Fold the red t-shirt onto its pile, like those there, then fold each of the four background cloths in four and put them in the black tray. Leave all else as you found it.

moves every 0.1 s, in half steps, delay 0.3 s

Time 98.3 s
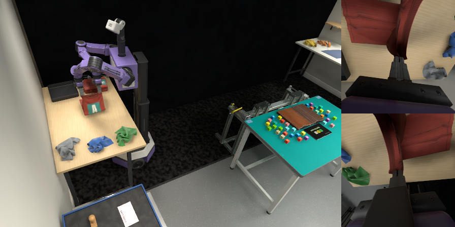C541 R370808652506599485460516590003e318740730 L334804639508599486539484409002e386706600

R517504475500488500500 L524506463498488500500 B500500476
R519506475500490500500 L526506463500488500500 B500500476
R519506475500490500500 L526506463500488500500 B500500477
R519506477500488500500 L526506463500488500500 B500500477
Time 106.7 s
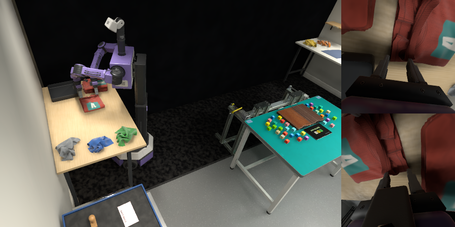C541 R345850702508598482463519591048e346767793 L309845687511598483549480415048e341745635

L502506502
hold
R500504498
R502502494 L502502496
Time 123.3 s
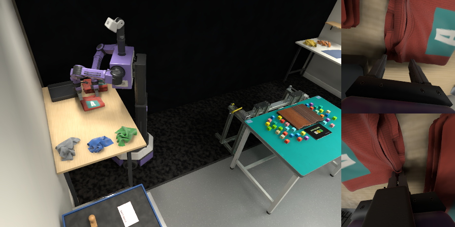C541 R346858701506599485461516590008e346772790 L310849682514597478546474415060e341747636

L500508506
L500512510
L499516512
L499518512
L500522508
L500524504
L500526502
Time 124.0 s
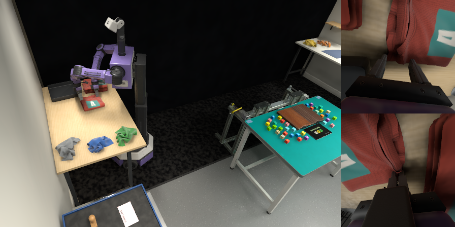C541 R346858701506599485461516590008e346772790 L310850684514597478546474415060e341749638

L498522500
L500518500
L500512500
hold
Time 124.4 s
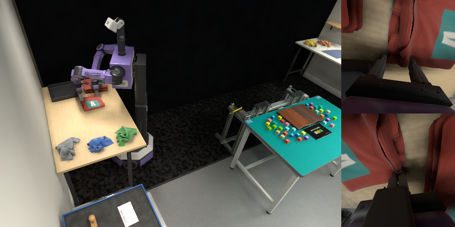C541 R346858701506599485461516590008e346772790 L310853685514597478546474415060e341751639

L500512500500500500500
hold
hold
L500510500500500500490
L500510500498500500490
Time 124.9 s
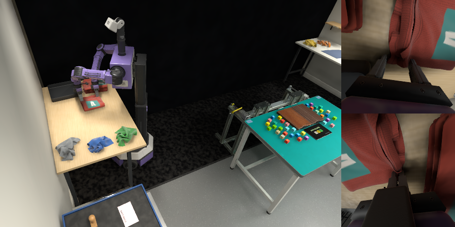C541 R346858701506599485461516590008e346772790 L310853685513597479546475415060e341751639

L500510498498500500490
L500508500500500500490
L500508500500500500490
R500508500 L500506500500500500490
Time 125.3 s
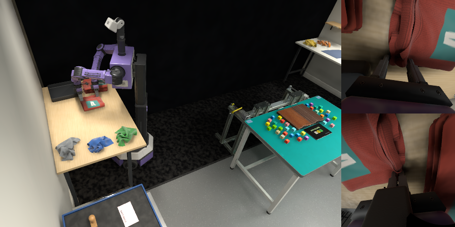C541 R346858701506599485461516590008e346772790 L310854685513597479546475415050e341751639

hold
hold
hold
hold
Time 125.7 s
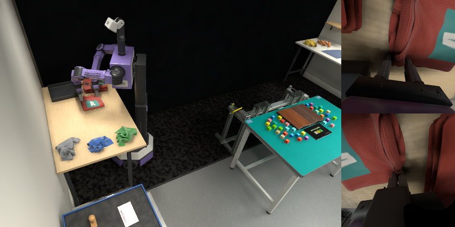C541 R346858701506599485461516590008e346772790 L310854685513597478546475415030e341752639

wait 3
L500508500494500498500
L500510500490500494500
L500510500486500491500
L498508500486500493500
L500510500490500496500
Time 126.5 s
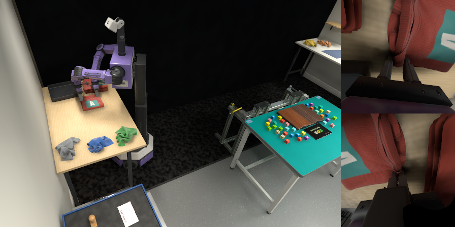C541 R346858701506599485461516590008e346772790 L310854684514596477546473415030e341752641

L500510500
hold
hold
L500512500500500500490
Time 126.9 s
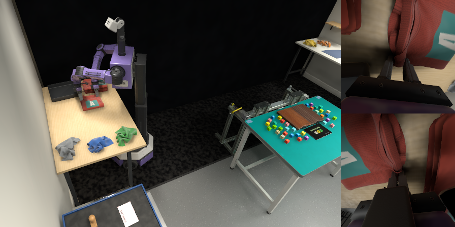C541 R346858701506599485461516590008e346772790 L310854685518594470544465417029e342754646

L500512500500500500490
L500512498500500500490
L498508500500500500490
L498508500500500500490
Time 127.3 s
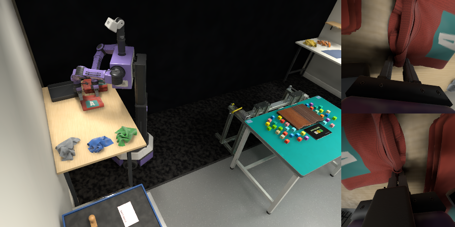C541 R346858701506599485461516590008e346772790 L310854685518594470544465418020e342754646

L498510500500500500493
L498512500500500500493
L498512500500500502494
L498512500502500502494
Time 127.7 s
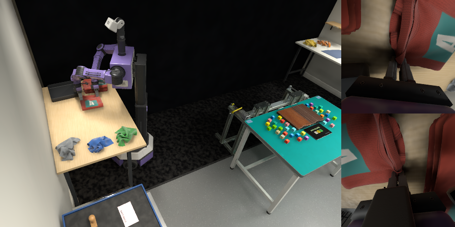C541 R346858701506599485461516590008e346772790 L310854685519593469544464418011e342754646

L498512500502500502495
hold
hold
hold
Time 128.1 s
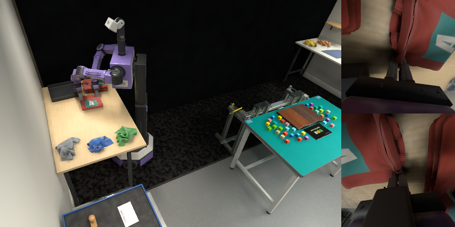C541 R346858701506599485461516590008e346772790 L310854685519593469544464418011e342754646

hold
R500504500 L500506500502500502500
R500498500 L500500500504500502500
R502490498 L500492498508500504500
R502484496e498494500 L500484496510500504500
R504482494e498494500 L502478494510500504500
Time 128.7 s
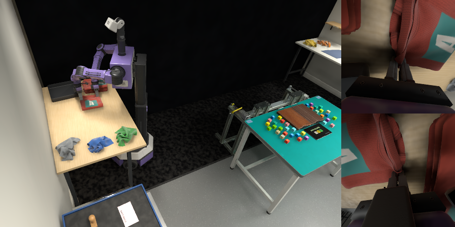C541 R346857701506599485461516590008e346772790 L310853685518594470545465418011e342753645

R504480494e498492500 L502476494510500504500
R504480496 L502476496510500504500
R502482496 L502480496510500504500
R502486496 L502482498508500504500
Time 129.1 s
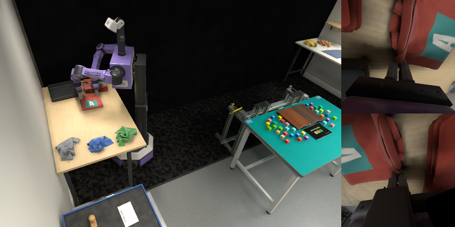C541 R347853700506599485461516591008e345770790 L310849684515596476545471416010e341748639

R500490496 L502486498506500504500
R500496498 L500492500504500502500
hold
R500504500
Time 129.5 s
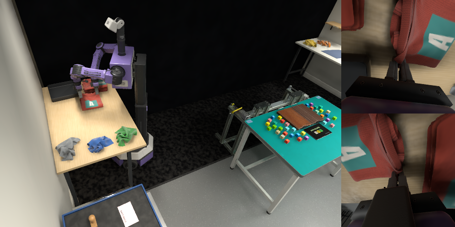C541 R347849699506599485461516591008e345768790 L311844683512597480546477414010e341744634

hold
hold
R502496496502500500500 L502498496502500502500
R504484494 L502486494504500502500
R504472490 L504472492506498502500
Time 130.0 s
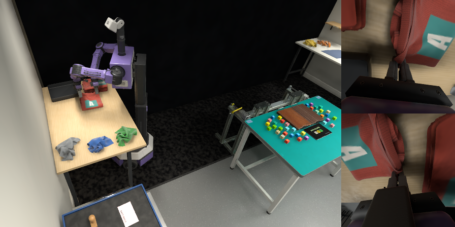C541 R347849699507599485461516591008e345768790 L311844683512597481546478414010e341743634

R507462488504498502500e490482492 L506462490508496502500
R509452488504496502500 L509452488510494504500
R511444489506492502500 L509444486510494504500
R508442492504490502500 L511442485508492504500
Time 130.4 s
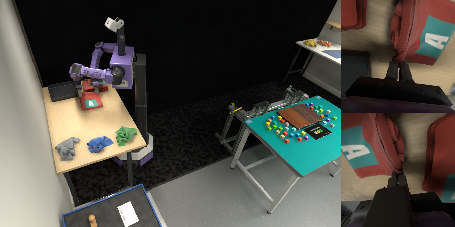C541 R348843698506599486460515591008e343765788 L311839682511598484547481414010e342739629

R506440498504490502500 L513440485508490504500
R506442502504488502500e494458496 L517440483506488504500
R506442504506486502500e496462498 L519440483506486502500e526452459
R506442504506482502500e496464496 L521442481504482502500
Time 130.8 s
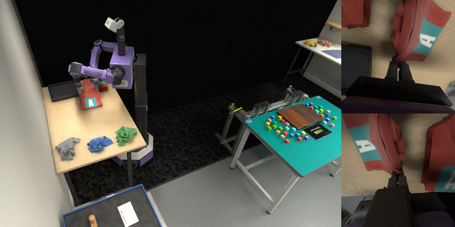C541 R349832696505599489456512589008e341758786 L313828679508599490552487415010e345731621

R506444506504478502500e498462498 L521444481504478502500e517468479
R506444506504474502500e500464500 L525446481504474502500e528462461
R504446506504472502500e502462502 L527446481504470502500
R502444506504470502500e502464502 L527446483504468502500
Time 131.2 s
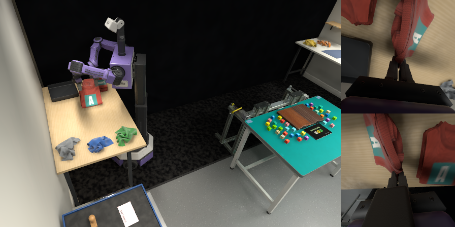C541 R350821697504600492447509584008e341751786 L316816676507600494560491421010e349723613

R500446508504468504500e504466504 L527446487502468502500
R497446512504466504500e506468508 L526444491502468502500
R495450518504464504500e508474508 L528446495502464502500
R493450522504462504500e511474519 L530446499502462504500
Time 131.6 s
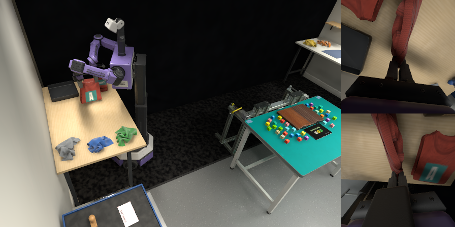C541 R351810699503600495433506574008e341745787 L321805672506600498574494433010e355717606

R489450525504460504500e513478519 L534450502502460504500
R487454527504462504500e515482521 L536454504502462504500
R487458525504464502500 L532458506502464502500
R489468523502470502500 L526468505500470502500
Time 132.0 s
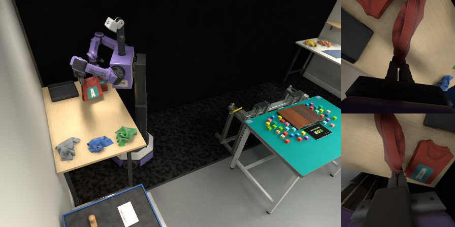C541 R350800703502600497418503557008e343740789 L326795671504600500587497451010e361711602

R489478519502476502500 L518478505500476502500
R493490512 L512490505500484500500
R496498506
hold
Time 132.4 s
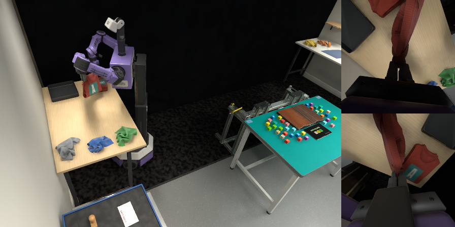C541 R348793708500600499408501540008e346738793 L332788672502600501595499468010e365708600

R500506500500498500500
hold
hold
hold
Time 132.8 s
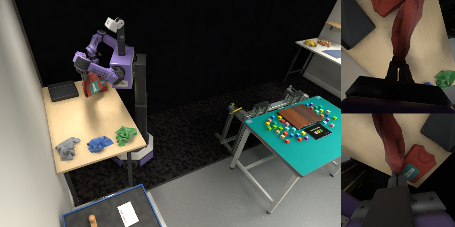C541 R348792708500600499407500537008e346738794 L332787672502600501596498471010e365707600

B500500496
B500500484
B500500466
B500500450
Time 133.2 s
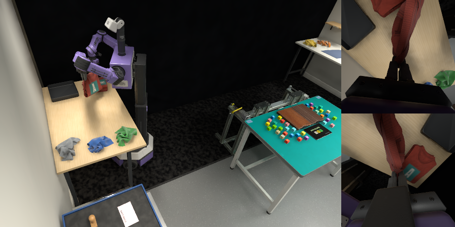C541 R348792709500600499407500537008e347738794 L332787672502600501596498471010e365707600

R500506506 L500504506 B500500440
B500500439
B500500446
B500500459
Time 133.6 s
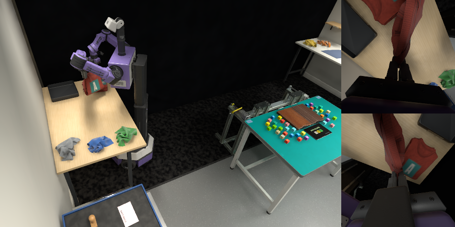C541 R350792719500600499413500549008e360738804 L330787685502600501591498458010e353707609

B500500477
hold
R498506496 L500506496
L500506496
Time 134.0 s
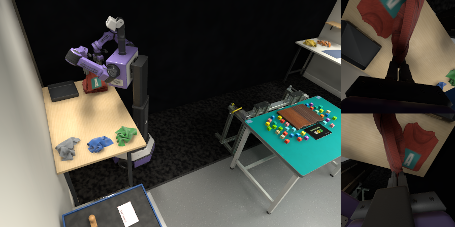C541 R354792729499600499420500560008e375738812 L330787698502600500585498447010e343707620

L500506498
hold
hold
R500502500 L500502500
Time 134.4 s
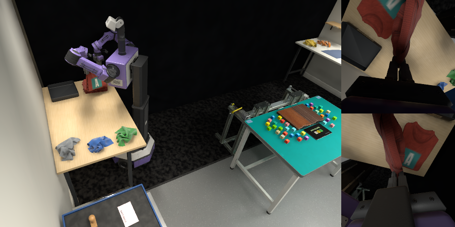C541 R354792729500600499420500560008e375738811 L330787697502600501585498448010e343707619

hold
R500502506500496500500 L504502502500498500500
R499506514500492500500 L510504508500492500500
R497506526500486500500 L517506517500486500500
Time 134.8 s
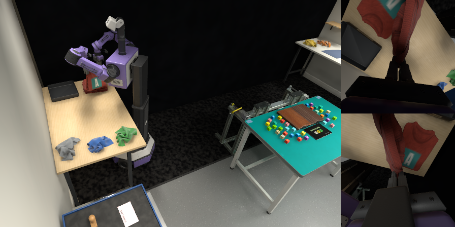C541 R354792729500600499420500560008e375738811 L330787697502600501585498448010e343707619

R496504534500482500500 L521506523500482500500
R496504544502478500500 L527506529500478500500
R498504550502474500500 L530504534500474500500
R497504554502470500500e540524534 L534504536500470500500
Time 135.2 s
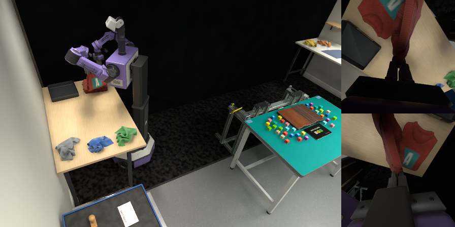C541 R353792732500600499416500554008e377739814 L332786700502600501589498454010e343707621

R497502554500468498500 L536504538500468500500
R500502502500500500500 L490504492500508500500
hold
hold
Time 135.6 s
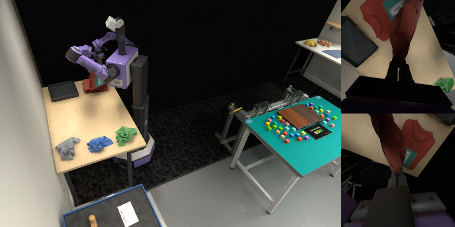C541 R353792737500600499412500547008e381740817 L338786705502600501595498469010e342705628

R500506500500498500500
hold
L502504502
hold
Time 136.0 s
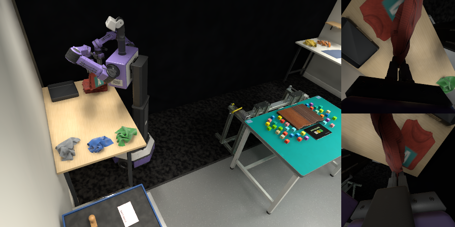C541 R353791737500600499412500547008e381740817 L335786702502600501592498461010e342706624

Re502488498
Re510462498
Re516436493
Re523420489
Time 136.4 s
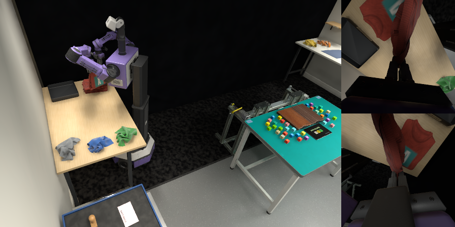C541 R354791737500600499411500546008e381739817 L335786703502600501592498461010e342706624

Re525416485
Re527416479
Re529414473
Re532414468
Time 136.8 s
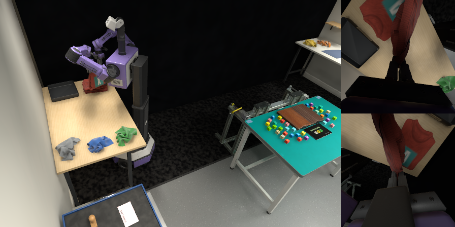C541 R353791737500600499411500546008e384727815 L335786703502600501592498461010e342706624

Re534414460
Re536414454
Re537416446
Re539418438
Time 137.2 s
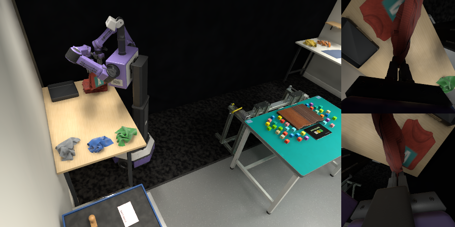C541 R353791737500600499411500546008e390712810 L335786703502600501592498461010e342706624

Re542422430
Re537432432
hold
hold
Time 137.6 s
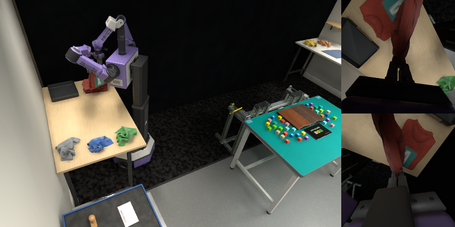C541 R354791737500600499411500546008e396697799 L335786703502600501592498461010e342706624

hold
hold
hold
hold
